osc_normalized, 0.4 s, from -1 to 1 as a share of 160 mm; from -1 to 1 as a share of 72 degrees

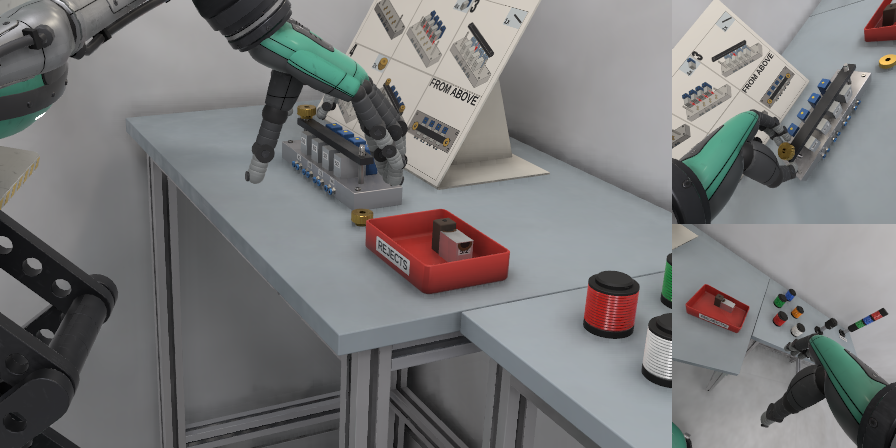R 409 -170 187, 0 0 -100, 99 17 0, 96, tips 15 -12 123, 21 106 124, 4 106 125, -13 107 122, -28 104 102. L 382 424 84, -1 -1 -100, -100 2 1, 34, tips 15 -22 124, 24 -72 126, 6 -72 125, -10 -40 66, -22 -39 59. Camera 410 -1021 466, 1 93 -36, 100 -1 2

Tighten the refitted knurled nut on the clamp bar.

[0.000, 0.000, 0.000, 0.000, 0.000, 0.000, -1.00, 0.000, 0.000, 0.000, 0.000, 0.000, 0.000, 0.000, 0.000, 0.000, 0.000, 0.000, 0.000, 0.000, 0.000, 0.000, 0.007, 0.002, 0.003, 0.005, -0.004, 0.536, 0.28, 0.000, 0.000, 0.000, 0.000, 0.000, 0.000, 0.000, 0.000, 0.000, 0.000, 0.000, 0.000, 0.000, 0.000, 0.000]
